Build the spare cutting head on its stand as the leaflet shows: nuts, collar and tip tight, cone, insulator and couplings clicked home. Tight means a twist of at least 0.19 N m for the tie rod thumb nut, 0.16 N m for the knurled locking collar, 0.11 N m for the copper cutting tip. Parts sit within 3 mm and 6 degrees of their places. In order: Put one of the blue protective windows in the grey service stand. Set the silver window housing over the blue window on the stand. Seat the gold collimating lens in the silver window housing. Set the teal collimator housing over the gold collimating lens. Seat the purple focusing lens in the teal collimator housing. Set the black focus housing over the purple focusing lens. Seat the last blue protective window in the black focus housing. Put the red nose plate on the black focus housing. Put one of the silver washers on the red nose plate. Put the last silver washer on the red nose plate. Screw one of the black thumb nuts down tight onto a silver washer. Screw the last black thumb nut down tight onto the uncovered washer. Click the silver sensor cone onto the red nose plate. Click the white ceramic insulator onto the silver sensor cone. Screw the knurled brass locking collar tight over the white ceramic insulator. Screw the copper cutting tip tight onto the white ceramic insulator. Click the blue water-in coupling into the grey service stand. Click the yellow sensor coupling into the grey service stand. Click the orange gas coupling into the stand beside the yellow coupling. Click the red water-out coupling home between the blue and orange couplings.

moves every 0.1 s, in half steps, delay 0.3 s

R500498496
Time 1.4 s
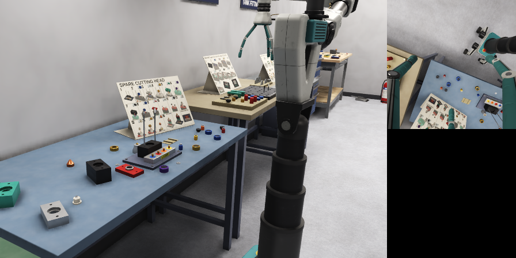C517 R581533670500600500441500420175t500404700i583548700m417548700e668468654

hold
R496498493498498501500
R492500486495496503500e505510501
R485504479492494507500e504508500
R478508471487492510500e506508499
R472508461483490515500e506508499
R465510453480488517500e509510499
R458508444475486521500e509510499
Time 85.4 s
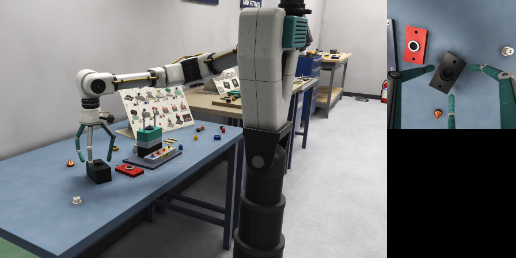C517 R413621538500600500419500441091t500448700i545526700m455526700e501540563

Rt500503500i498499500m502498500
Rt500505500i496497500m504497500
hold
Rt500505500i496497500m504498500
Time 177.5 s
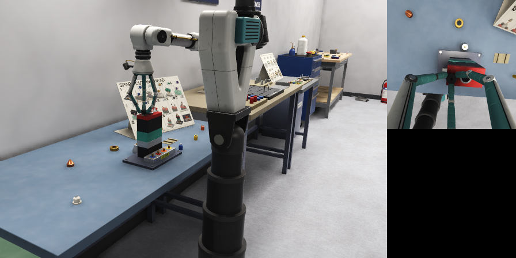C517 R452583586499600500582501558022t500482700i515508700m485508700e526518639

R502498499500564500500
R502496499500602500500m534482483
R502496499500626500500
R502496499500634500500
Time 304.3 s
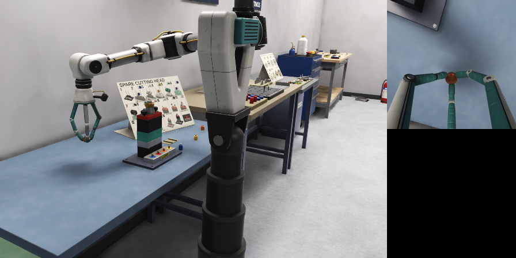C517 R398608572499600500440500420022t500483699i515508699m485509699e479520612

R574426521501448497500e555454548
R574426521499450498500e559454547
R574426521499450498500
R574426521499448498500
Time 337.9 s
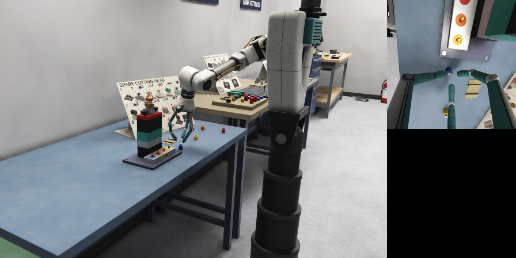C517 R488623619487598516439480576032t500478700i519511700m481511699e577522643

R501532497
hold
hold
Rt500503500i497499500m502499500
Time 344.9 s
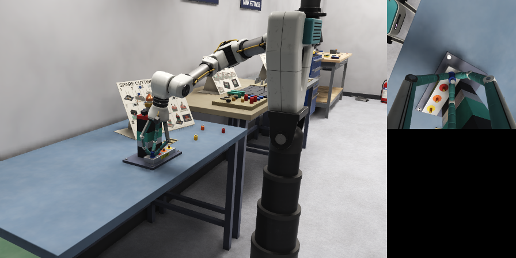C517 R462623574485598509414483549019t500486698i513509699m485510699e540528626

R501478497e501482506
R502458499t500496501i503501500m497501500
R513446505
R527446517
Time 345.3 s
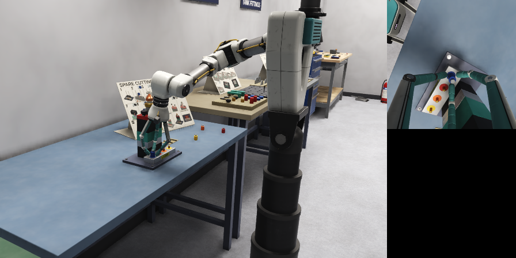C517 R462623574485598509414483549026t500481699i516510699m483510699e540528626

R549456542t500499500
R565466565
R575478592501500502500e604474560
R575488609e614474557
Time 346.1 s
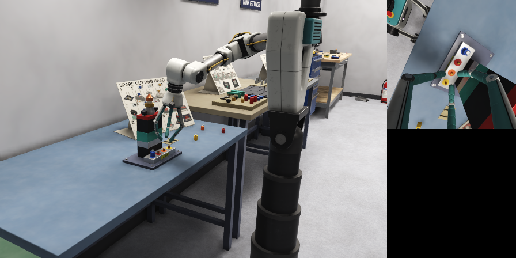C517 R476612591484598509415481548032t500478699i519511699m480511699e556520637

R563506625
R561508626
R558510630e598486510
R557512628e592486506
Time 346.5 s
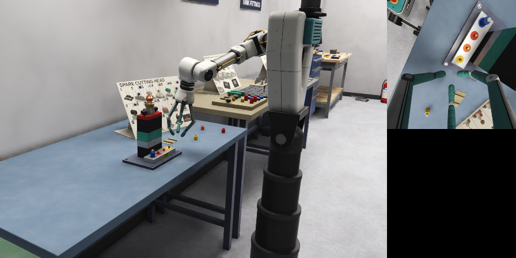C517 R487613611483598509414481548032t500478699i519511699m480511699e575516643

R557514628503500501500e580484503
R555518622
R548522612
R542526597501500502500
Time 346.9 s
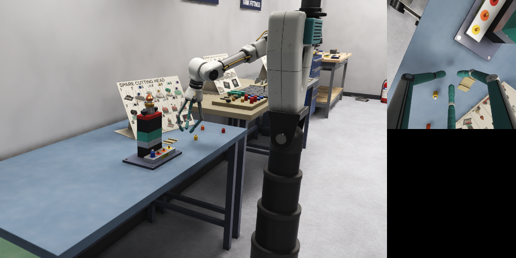C517 R497616634483598509414480547032t500478699i519511699m480511699e594514646

R533528575
R524526555
R516520532
hold
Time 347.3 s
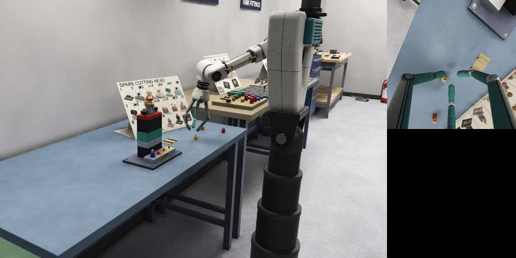C517 R504619650482598509414480547032t500478699i519511699m480511699e601513645

hold
R502498499
hold
hold
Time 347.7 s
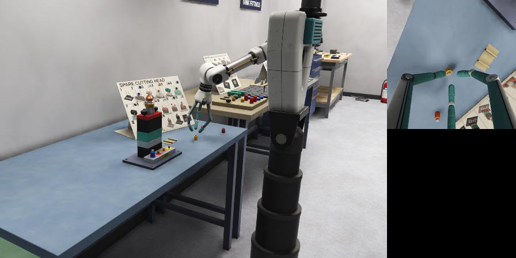C517 R506623656482598509414479547032t500478699i519511699m480511699e603514645

R501518497
R500536496
R500548496
R501546497
R502530499
hold
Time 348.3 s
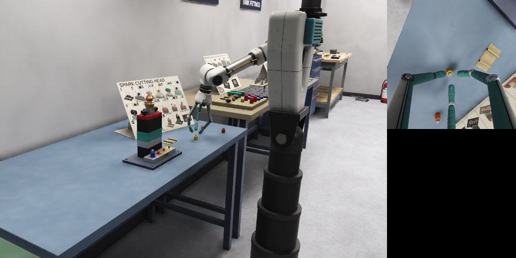C517 R506625656482598510414480547032t500478699i519511699m480511699e603515645

hold
Rt500503500i498499500m502499500
Rt500505500i496498500m503498500
Rm503498500
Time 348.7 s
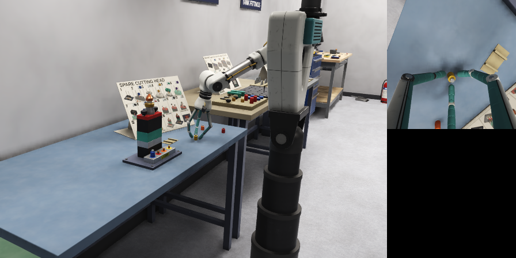C517 R506631656482598510414480547032t500478699i519511699m480511699e601517645

Rt500505500i496498500m503498500
Rt500505500i496498500m503498500
Rt500505500i496498500m503498500
Rt500505500i496498500m503498500
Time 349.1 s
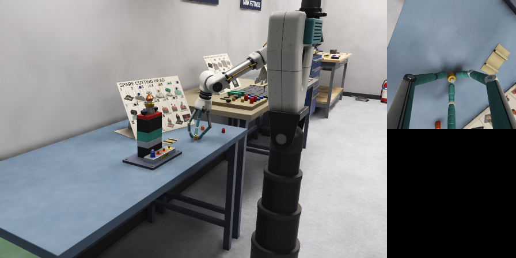C517 R506632656482598510414479547025t500482699i516509699m483510699e601517645

Rt500501500i496497500m503498500
Rt500499500i501499500m499500500
Rt500508497i491494496m509495497
Rt500517494i482489492m518490493
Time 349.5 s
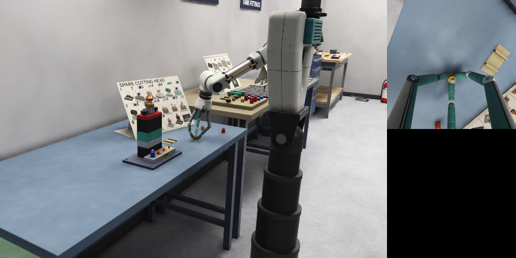C517 R506632656482598510414479547016t500487700i512508700m486508699e601517645

Rt500522491i474485488m525486489
hold
Rt500512496i482490493m518490493
hold
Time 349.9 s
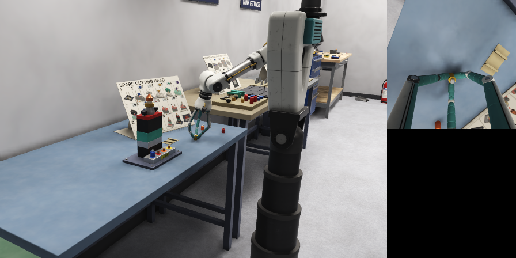C517 R506631656482598510414479547013t500489699i511507699m487507699e601517645

Rt500511496
hold
hold
R498478490e501488502
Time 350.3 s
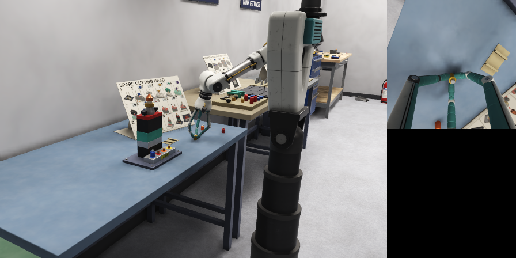C517 R506632656482598510414479547012t500490698i511507699m487507699e601517645

R494460481
R484444457
R476442430i482491492
R463446405
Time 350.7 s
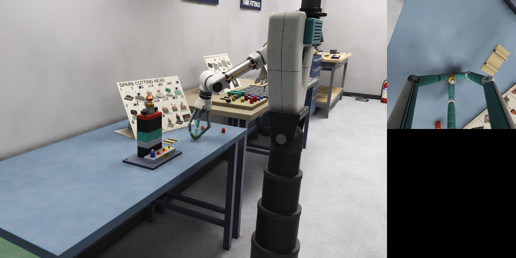C517 R506631656482598510414479547012t500490698i511507699m487507699e601517645

R458454387499500498500
R451460377e442500501
R450466374498502496500
R446470371
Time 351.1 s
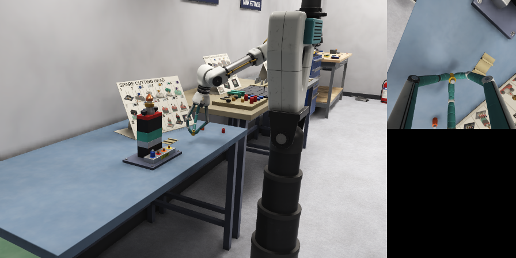C517 R503623647482598510414479547012t500490698i511507699m487507699e600515645

R444476371
R440480376499500498500e408514488
R438488383e403514483
R437496399499500498500t500511496i482492492m519490492e404510480
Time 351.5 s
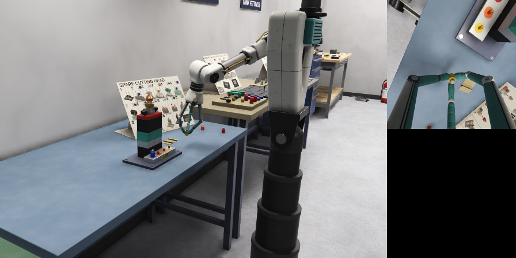C517 R493617625483598509415481548012t500490698i510507699m487507699e586516645

R438504416
R447512438
R458516457
R474514474
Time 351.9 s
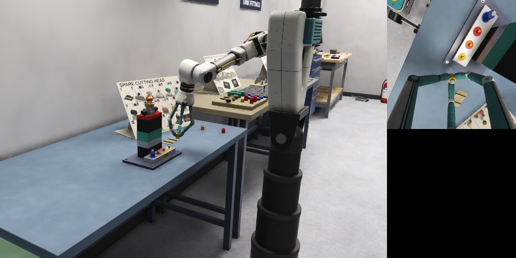C517 R485615609484598509414482548012t500490698i510507699m487507699e573518643

hold
Ri482491493m520491492
hold
hold
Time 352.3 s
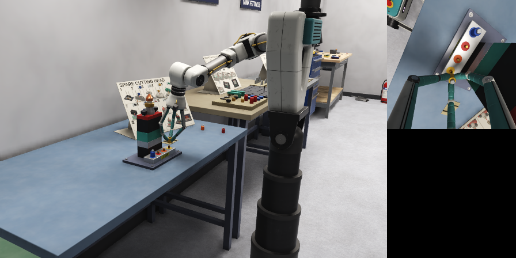C517 R477618601485598509414482548012t500490698i510508699m487507699e563520639

R501500497t500513495i479490491m523490490
R504504494i479489491
R506508493t500514495m524490490
R506510493m524489490
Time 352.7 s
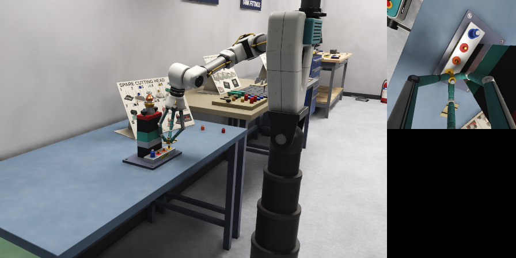C517 R476618600485598509414482548012t500490698i510508699m487507699e562521639

R502512495
R501512497
R501514497
R501514497i476488490m525488489
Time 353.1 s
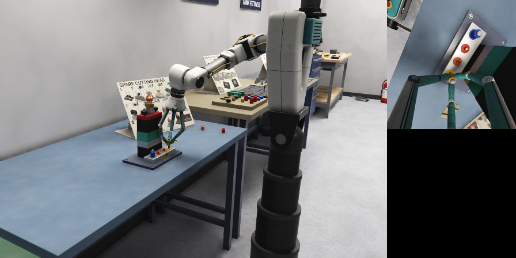C517 R477619600485598509414482548012t500491698i510508699m487507699e563521639

R501518497
R501518497t500515495i475488489m527488488
R501518497t500519493i471485486m531485485
R501520497t500520492i469484485m532485484
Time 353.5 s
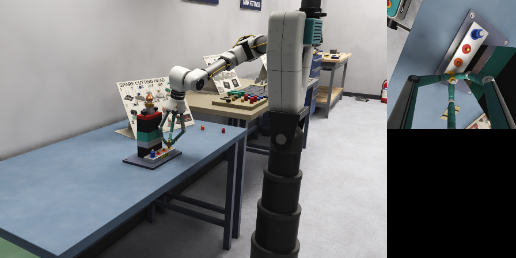C517 R477621600484598509414482548012t500491698i510508699m487507699e562522639

R501524497
R501524497m532485485
R501524497
hold
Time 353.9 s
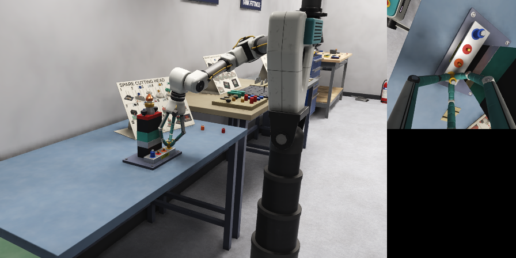C517 R477623600484598509414482548011t500491698i510508699m487507698e562523639

Rt500521492i472481486m530483487
hold
hold
R501504497
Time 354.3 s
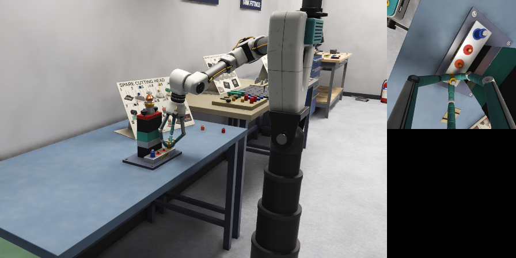C517 R477624599484598509414481548011t500492697i509508698m487507698e562524638

R501494497t500515494i480486491m522488491
R501494497t500505498i493495497m508496497
R501494497t500499500i500501500m499500500
Rt500499500i501501500
Rt500499500i501501500m499501500
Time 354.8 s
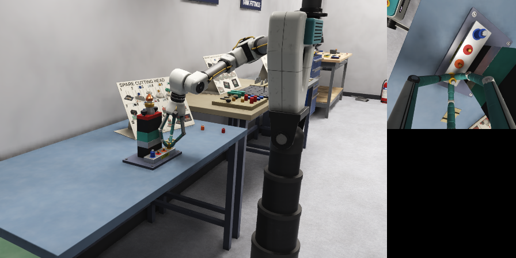C517 R477624599484598509414482548011t500491698i509508698m486507698e562524638

Rt500498500i502500500m499501500
Rt500496500i503501500m497502500
hold
Rt500496500i503501500
Rt500496501i503500500m501500500
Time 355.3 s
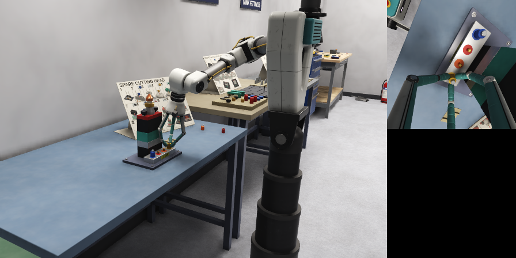C517 R477623599485598509414482548017t500489698i512510699m484508699e562524638

R501494497t500496501
R501476497t500497501m501500500e502484504
R502456499t500496501i503501501m498502501e508470509
R515446509
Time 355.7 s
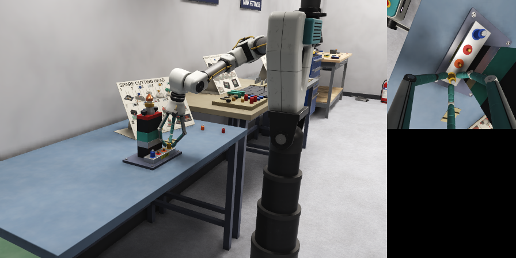C517 R477623599485598509414482548024t500484698i515511699m481510699e562524639

R529448522
R550458550t500499500i501500500
R567468575
R571480600
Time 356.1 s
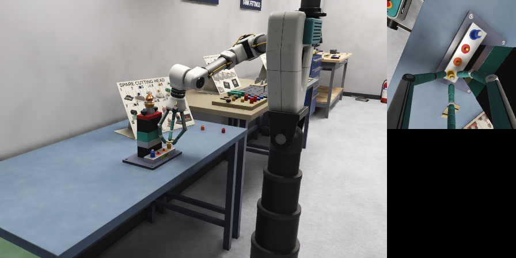C517 R477618600484598509414482548030t500479700i518511700m481511700e563520640

R570488616e616476522
R563494625501500502500e607474515
R556500630
R551502633
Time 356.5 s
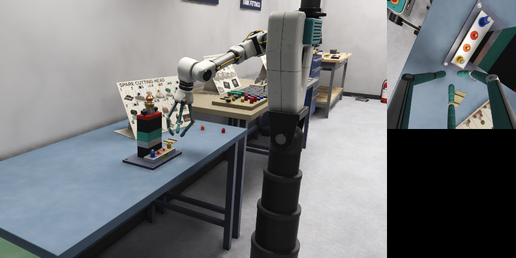C517 R486613611484598509414482548032t500478700i519511700m481511700e577516644

R547504634
R543504636503500501500
R543506636
R544506638
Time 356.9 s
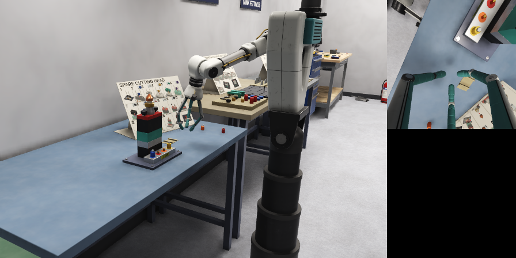C517 R496613632483598509414481548032t500478700i519511700m481511700e593513646

R544508638e530492498
R544508638e523490499
R542510637e513494499
R541512635503500501500e500500500
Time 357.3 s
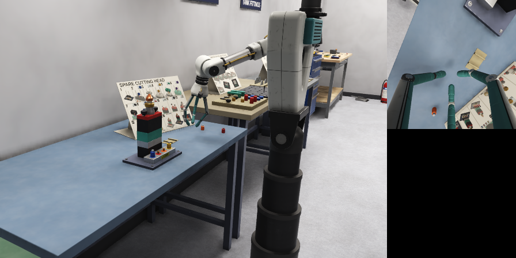C517 R503614654483598509414481548032t500478700i519511700m481511700e602512645

R539514631
R536520618
R530522600501500502500
R524526577
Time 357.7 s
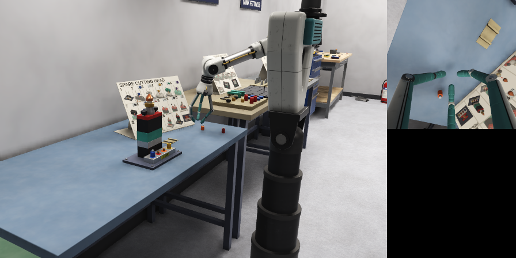C517 R509616677483598509414480548032t500478700i519511700m481511700e604511645

R520524557503500501500
R512516534
R506508515503500501500
hold
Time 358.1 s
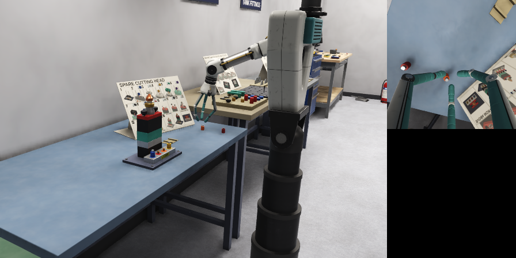C517 R514620695482598509415480548032t500478700i519511700m481511700e602512645

hold
hold
R500516496
R500534496
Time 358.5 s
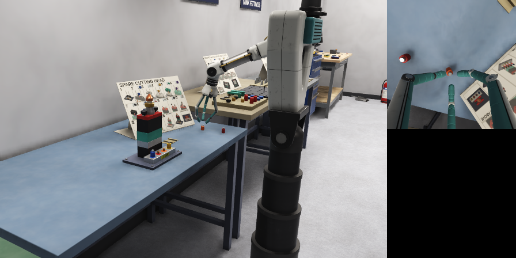C517 R516623699482598510415479548032t500478700i519511700m481511700e600514645

R498546496
R501544497
R501530497
hold
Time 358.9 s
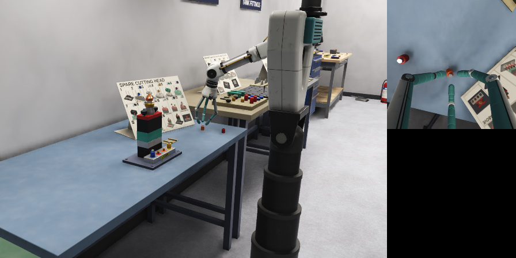C517 R516626699482598510415479548032t500478700i519511700m481511700e600514645

hold
Rt500503500i497498500m503498500
Rt500505500i495497500m505497500
Rt500505500
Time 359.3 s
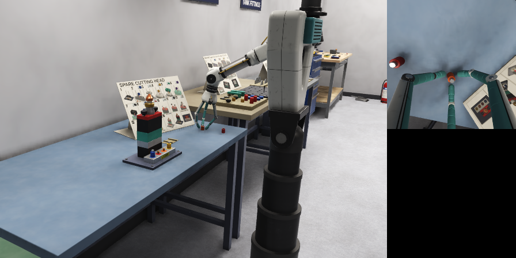C517 R516631699482598510415479548032t500478700i519511700m481511700e597517645

Rt500505500i495497500m505497500
Rt500505500i495497500m505497500
Rt500505500i495497500m505497500
Rt500501500i495497500m501500500
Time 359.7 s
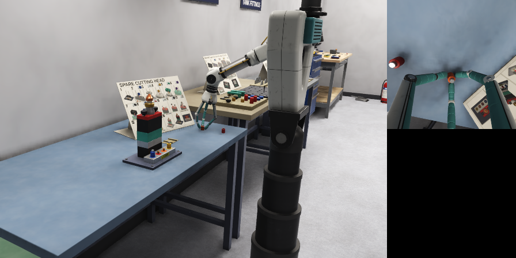C517 R516632699482598510415479548021t500483700i515508700m485508700e597517645

R501496497t500507497i491495496m510495496
Rt500515494i481489491m519489491
Rt500521491i474485486m527484486
Rt500520492m526485487
hold
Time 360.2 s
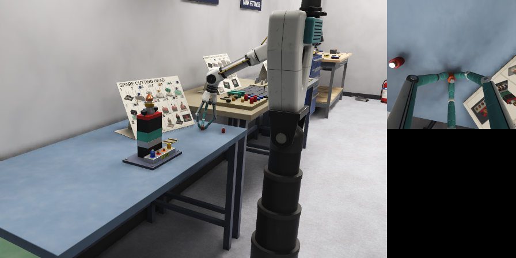C517 R516631699482598510415479548014t500486700i511506700m488507700e597517645

Rt500518493i475485488
hold
hold
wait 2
R502496495
